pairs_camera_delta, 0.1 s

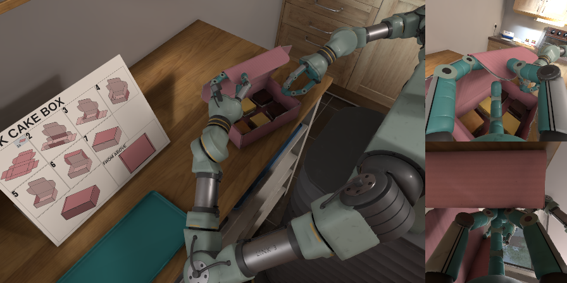R 235 -164 1080, -76 65 6, 28 40 -88, 0, tips 0 -4 146, 3 5 146, -6 4 148. L 67 -169 940, 31 -80 51, 67 -20 -71, 38, tips 0 27 146, 24 -12 146, -24 -14 146. Base. Camera 1686, 1 -62 -78

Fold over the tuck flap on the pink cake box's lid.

R: position x=+0 y=+5 z=+4 grip=+33 thumb thumb_x=+0 thumb_y=+24 thumb_z=-16 index index_x=-25 index_y=-18 index_z=-23 middle middle_x=+32 middle_y=-19 middle_z=-28 | L: position x=-1 y=+1 z=+4 rotation rx=+1.1 ry=-1.8 rz=+1.2 grip=-1 thumb thumb_x=+0 thumb_y=-3 thumb_z=-2 index index_x=+3 index_y=+1 index_z=+0 middle middle_x=+0 middle_y=+0 middle_z=+0 | base forward=+0 left=+0 turn_left=+0.0
